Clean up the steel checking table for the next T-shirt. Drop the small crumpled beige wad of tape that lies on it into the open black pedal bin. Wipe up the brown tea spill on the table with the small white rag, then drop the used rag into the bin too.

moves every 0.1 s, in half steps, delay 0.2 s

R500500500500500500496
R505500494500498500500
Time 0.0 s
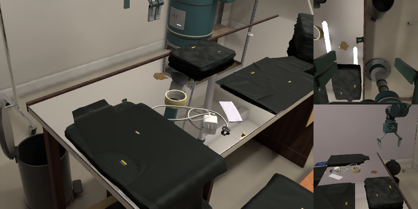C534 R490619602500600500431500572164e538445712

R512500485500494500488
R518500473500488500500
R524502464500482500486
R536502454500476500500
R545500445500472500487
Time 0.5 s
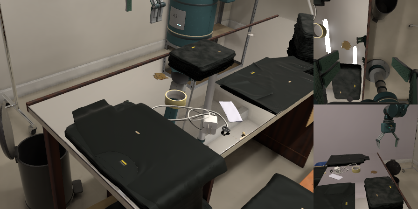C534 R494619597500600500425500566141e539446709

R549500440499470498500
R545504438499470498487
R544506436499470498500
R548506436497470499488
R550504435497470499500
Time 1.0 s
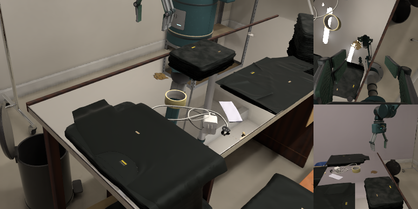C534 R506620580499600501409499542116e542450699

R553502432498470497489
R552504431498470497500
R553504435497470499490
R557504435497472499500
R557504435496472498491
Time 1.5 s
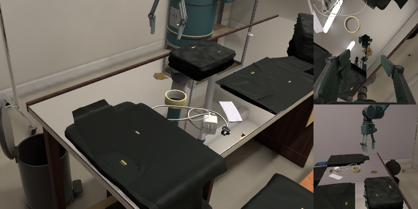C534 R521621562499600501401499513085e546456687

R559506433496472498500
R557506435497472499492
R555510431499474498500
R552514431498474497494
R553516432496476498500
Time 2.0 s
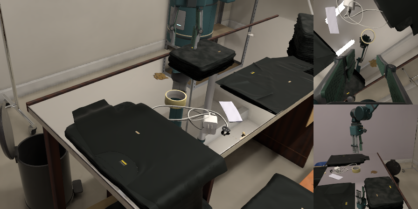C534 R537623543499600501401499486068e551464675

R557514435497476499495
R558514432497476499500
R555512431496478498497
R555512431496478498500
R556516433497480499500
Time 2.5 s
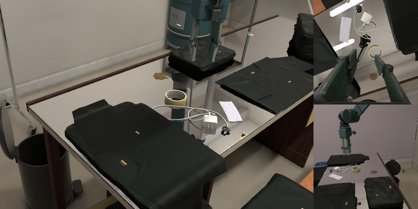C534 R552626524499600501407500464053e557474661

R558522432497480499500
R556526433496482498495
R553530435496482498500
R552536441497482499500
R550542442497484499500
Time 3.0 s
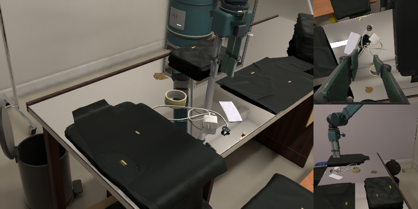C534 R568633506499600501415500447048e564488648

R553546442496486498497
R552548441496488498500
R550548439496488498500
R546544447497488499500
R537536458497492499500
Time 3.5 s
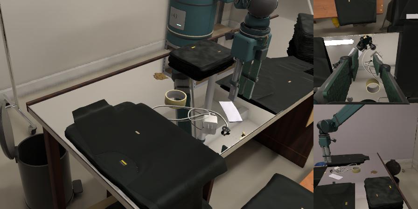C534 R583645489500600502424501435045e571508635

R527526469496494498500
R519522478
R511514488496498498500
R504506495
hold
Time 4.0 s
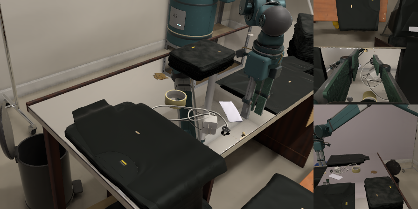C534 R590652481500600501428501431045e574519629

R499500498498500501500
hold
hold
R498506501
R499514503
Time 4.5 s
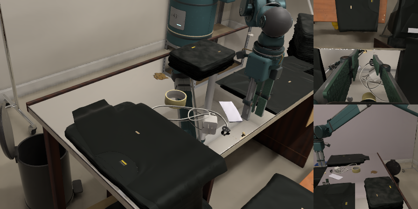C534 R590652481500600500428500431045e574519629

R499522503
R501528502500500500497
R500536500
R498542501500500500496
R497546502
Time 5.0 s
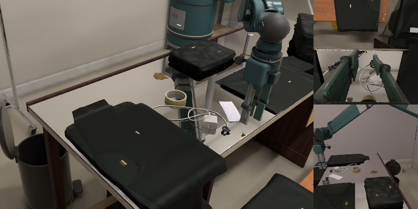C534 R590659482500600500428500431045e575521628

R497546502
R497540499
R500534500
R499526503
R499518503
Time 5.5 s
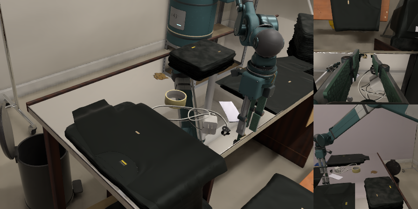C534 R589671482500600500428500431041e575527625

R498510501
hold
hold
R502500499500500500493
R505498497500500500486
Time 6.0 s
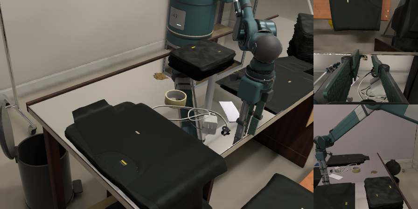C534 R589673482500600500428500431041e575529625

hold
R503498501
hold
hold
R499500498500500500493
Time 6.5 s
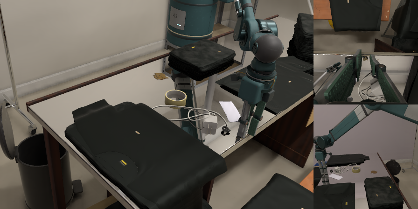C534 R590673482500600500428500431027e575529625

hold
R500500500
R500500500500500500493
R500500500
R500500500500500500493
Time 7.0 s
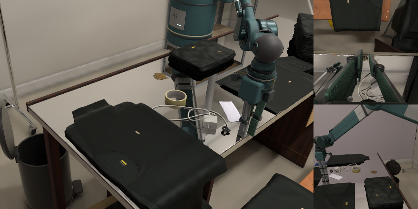C534 R590673482500600500428500431014e575529625

R500500500500500500487
hold
hold
hold
hold
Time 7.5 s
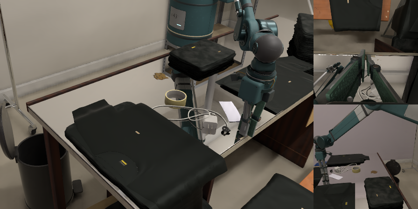C534 R590673482500600500428500431004e575529625

hold
hold
R500486500
R501472502
R499456503
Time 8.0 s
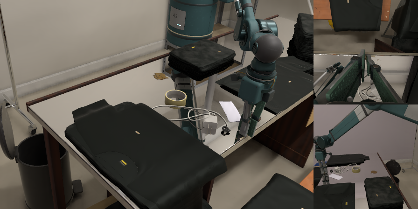C534 R590672482500600500428500431004e575528625

R495444503
R484428508500502500500
R470418513500506500500
R450424522500510500500
R434440531500514500500
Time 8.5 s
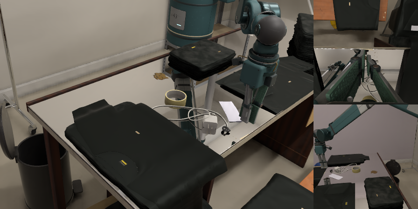C534 R586654484500600500426500432004e573516630

R422452534502518499500
R420462535502520499500
R417470535503522501500
R415474536503522501500
R410482535503520501500
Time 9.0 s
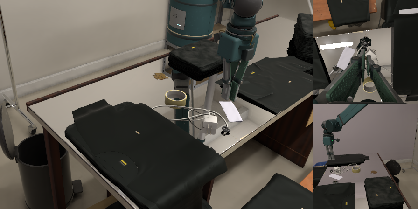C534 R566641493501600499416500446004e563500639

R410490535501520502500
R408498536502522503500
R409500537502522503500
R412502538503520501500
R413498540503520501500
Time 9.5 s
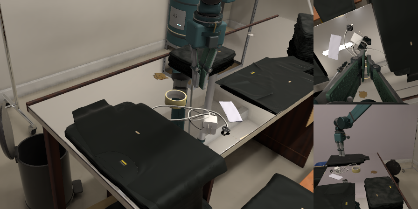C534 R540639503500600499406500465004e551492645

R411496539501522502500
R409498537501522502500
R410500535501520502500
R413500532503520501500
R413500532504522502500
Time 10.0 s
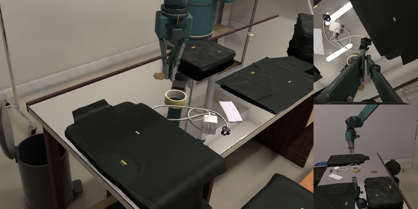C534 R516638514501600499401501484004e540487651

R412502534502522503500
R411504536501520502500
R409506537501520502500
R407508537501522502500
R405506535501522502500
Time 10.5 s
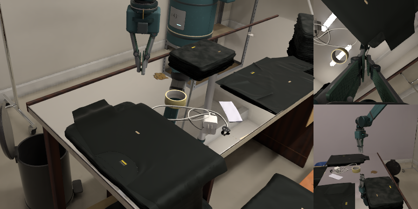C534 R491639523501600500400501505004e529485655

R407504534501520502500
R413502535501520502500
R414502534501520502500
R413500532501520502500
R411498536501520502500
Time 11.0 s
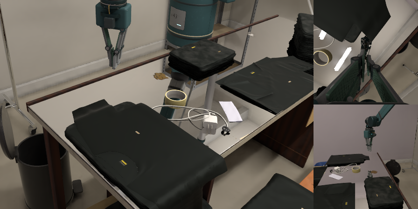C534 R466640533501600500403501525004e517485659

R412498541499518503500
R412500541499518503500
R413500540501520502500
R411502536501518502500
R410506535501516502500
